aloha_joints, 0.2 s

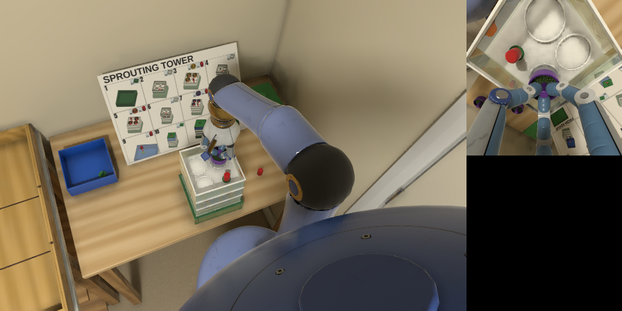R joints 24 3 26 119 -2 59 -10, 406 6 199, 0 0 -100, 98 22 0, 7, tips 0 -12 146, 10 6 146, -10 5 146. Torso joints 543. Base. Camera -35 242 1047, 42 -27 -86, -41 -91 9
[0.414, 0.048, 0.445, 2.075, -0.028, 1.024, -0.173, 0.05, 0.000, -0.012, 0.146, 0.010, 0.006, 0.146, -0.010, 0.005, 0.146, 0.543, 0.000, 0.000, 0.000]

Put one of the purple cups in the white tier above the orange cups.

[0.412, 0.053, 0.446, 2.082, -0.030, 1.012, -0.169, 0.00, 0.000, -0.005, 0.143, 0.000, 0.000, 0.140, 0.000, 0.000, 0.140, 0.543, 0.000, 0.000, 0.000]
